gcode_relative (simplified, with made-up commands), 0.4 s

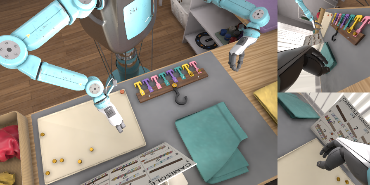R 363 -440 76, 0 0 -100, 95 -30 0, 22, tips 15 28 125, 24 65 125, 7 65 125. L 634 97 147, 44 -25 -86, 34 94 -10, 10, tips 15 -34 124, 21 -59 125, 4 -59 125. Base. Camera 651 -587 880, -34 35 -87, 77 63 -5

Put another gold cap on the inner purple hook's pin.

T1 G91 G1 X-12.9 Y-59.0 Z-6.7 A0.0 B0.0 C0.0 S22.1
T2 G91 G1 X0.0 Y0.0 Z0.0 A0.0 B0.0 C0.0 S10.5
